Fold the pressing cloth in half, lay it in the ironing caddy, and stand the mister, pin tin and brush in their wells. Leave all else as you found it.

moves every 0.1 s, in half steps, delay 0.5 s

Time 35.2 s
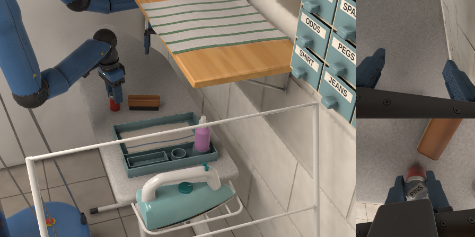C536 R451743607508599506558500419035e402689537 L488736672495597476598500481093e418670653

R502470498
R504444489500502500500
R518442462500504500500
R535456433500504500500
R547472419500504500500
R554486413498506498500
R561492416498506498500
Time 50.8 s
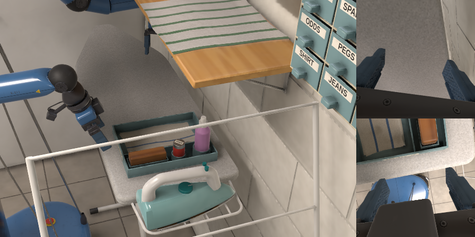C536 R450727533537592511530500405094e348678523 L488736672495597476598500481093e418670653

hold
hold
hold
hold
hold
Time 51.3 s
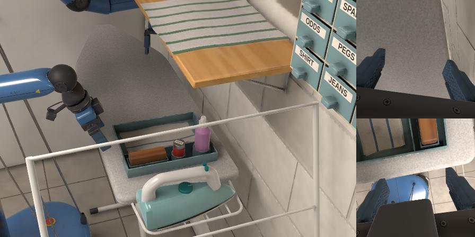C536 R450727533537592511530500405094e348678523 L488736672495597476598500481093e418670653

hold
hold
hold
hold
hold
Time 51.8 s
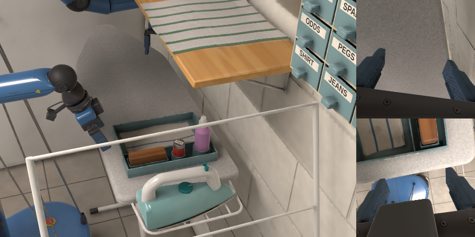C536 R450727533537592511530500405094e348678523 L488735672495597476598500481093e418670653

done
